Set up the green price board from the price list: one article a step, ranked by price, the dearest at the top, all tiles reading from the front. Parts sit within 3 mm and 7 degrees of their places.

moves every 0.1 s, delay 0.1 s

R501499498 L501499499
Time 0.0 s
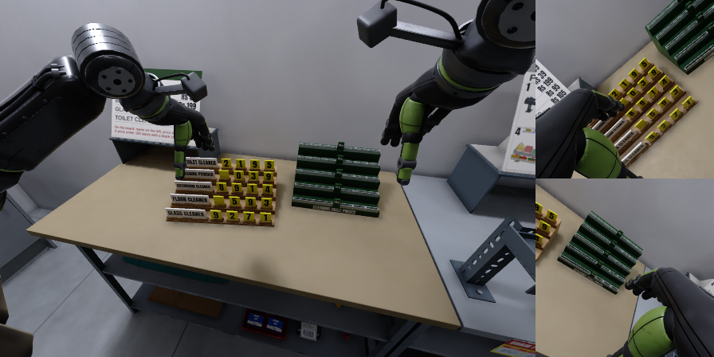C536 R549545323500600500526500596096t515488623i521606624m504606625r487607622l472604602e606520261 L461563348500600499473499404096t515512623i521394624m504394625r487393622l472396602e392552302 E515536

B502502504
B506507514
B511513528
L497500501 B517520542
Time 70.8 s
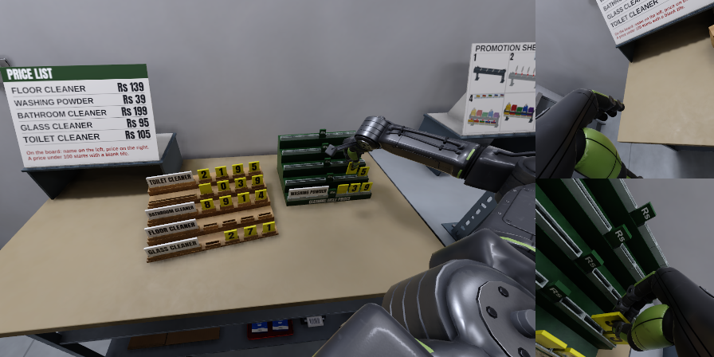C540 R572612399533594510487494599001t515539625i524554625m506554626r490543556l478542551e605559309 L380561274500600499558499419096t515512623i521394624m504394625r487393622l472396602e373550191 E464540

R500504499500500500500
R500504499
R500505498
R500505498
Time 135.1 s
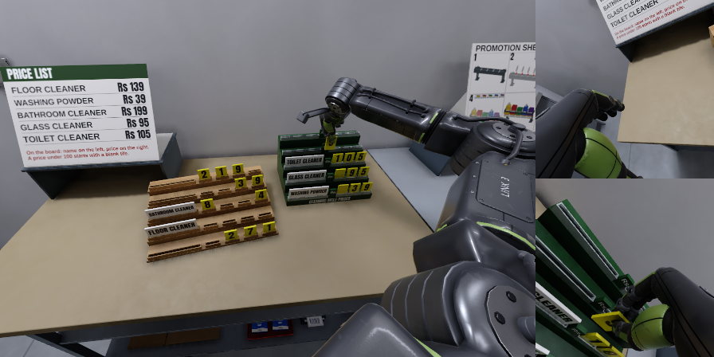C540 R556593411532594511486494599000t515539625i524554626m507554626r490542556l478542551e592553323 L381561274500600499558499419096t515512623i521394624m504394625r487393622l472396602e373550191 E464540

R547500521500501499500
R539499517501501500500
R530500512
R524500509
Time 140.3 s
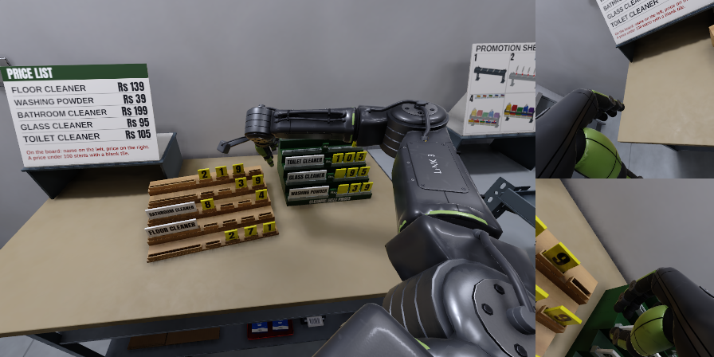C540 R498603391532594514476494597017t515531625i524563626m507563626r490540566l479539560e562550339 L381561274500600499558499419096t515512623i521394624m504394625r487393622l472396602e373550191 E464540

R463506484e466498505
R471507487
R480504492
R488503495500499500500
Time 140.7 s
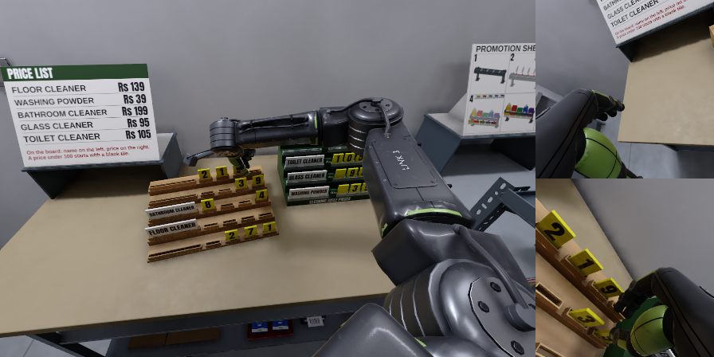C540 R481606384532594514476494597017t515531625i524563626m507563626r490540566l479539560e547549342 L381561274500600499558499419096t515512623i521394624m504394625r487393622l472396602e373550191 E464540

R495501497
hold
hold
R501499500
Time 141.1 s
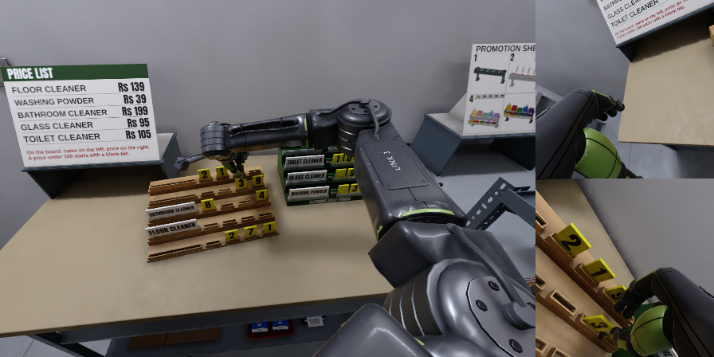C540 R477608382532594514475494597017t515531625i524563626m507563626r490540566l479539560e544550342 L381561274500600499558499419096t515512623i521394624m504394625r487393622l472396602e373550191 E464540

R501500500
R501505500
R502510500
R502514500
R502515500
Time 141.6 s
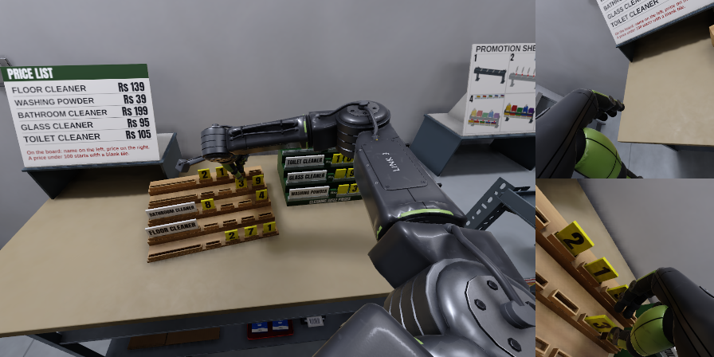C540 R477610383532594514475494597017t515531625i524563626m507563626r490540566l479539560e544551342 L381561274500600499558499419096t515512623i521394624m504394625r487393622l472396602e373550191 E464540

R501511499500500501500
R501507499t500507500i500494500m499494500
hold
Rt500507499i500494499m500494499
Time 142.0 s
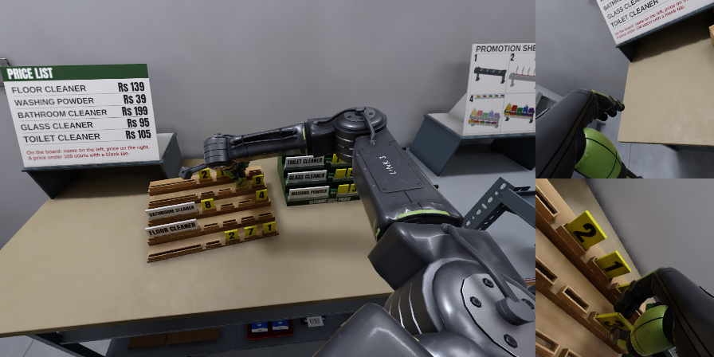C540 R477615383531594514475494597015t515532625i524562626m507562626r490540566l479539560e544554342 L381561274500600499558499419096t515512623i521394624m504394625r487393622l472396602e373550191 E464540

Rt500506499i500493499m500494499
Rt500506500i500494500m500494500
Rt500499500i500497500m500499500
Rt500505498i499500499m500499499r500500499
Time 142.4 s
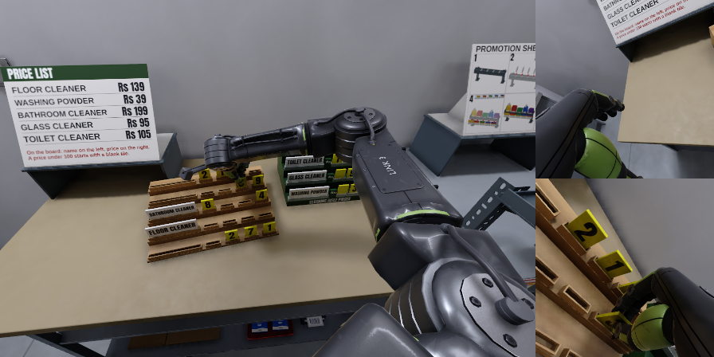C540 R477615383531594514475494597002t515538625i524555626m506555626r490540566l479539560e544554342 L381561274500600499558499419096t515512623i521394624m504394625r487393622l472396602e373550191 E464540

Rt501510496i499499498m500498497r500500497l500501498
R501498500t501512495i499498498m500496497l501500497
R501488499t501510497i499495499m499495498r500500497l501500497
R502475500r500500497l501501497
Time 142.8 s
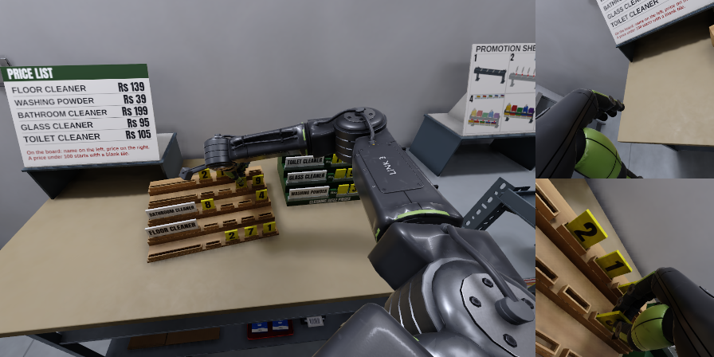C540 R477615383531594514475494597001t515539624i524556625m507556625r490540564l479539558e544554342 L381561274500600499558499419096t515512623i521394624m504394625r487393622l472396602e373550191 E464540

R510462504500501500500i499494498l501500497e509481498
R522456509500502500500i499495498m500495498r499500497l500500498
R542458512500504500500r499500497l500500498
R559469513500505500500
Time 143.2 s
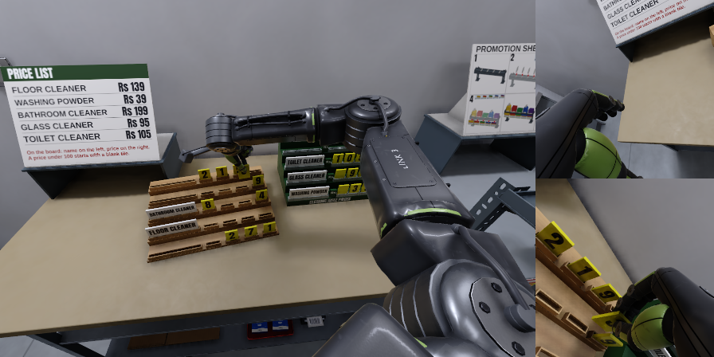C540 R480604384531594514476494597001t515539624i524555625m506555625r491540561l480540555e549547341 L381561274500600499558499419096t515512623i521394624m504394625r487393622l472396602e373550191 E464540

R570481517500505500500r500501497l500501498
R573490520499504500500e554504483
R572495523499503500500e550505480
R570497526500502499500r500501499l500501499e544507479
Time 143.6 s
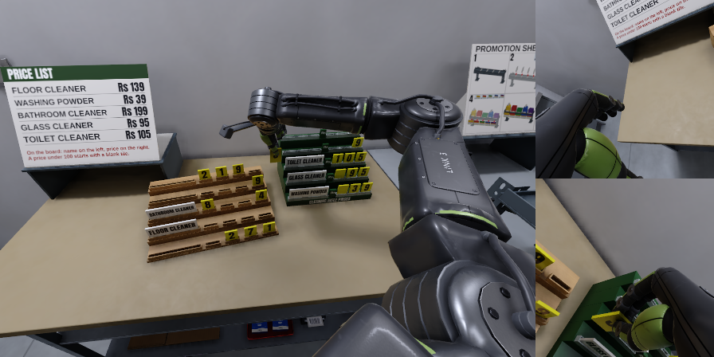C540 R509592392532594511483494598001t515539624i524555625m506555625r490541557l479540552e571547336 L381561274500600500558499419096t515512623i521394624m504394625r487393622l472396602e373550191 E464540

R569498528501502499500
R569498530
R565499530500501500500r500501499
R561500530500501500500
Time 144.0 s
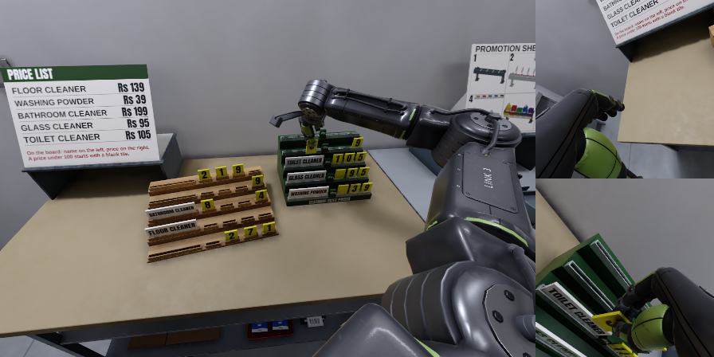C540 R538592404532594510485494599001t515539624i524555625m506555625r490542557l478541551e587551327 L381561274500600499558499419096t515512623i521394624m504394625r487393622l472396602e373550191 E464540

R552501527501501500500
R542501522501501500500
R534501518
R526502513
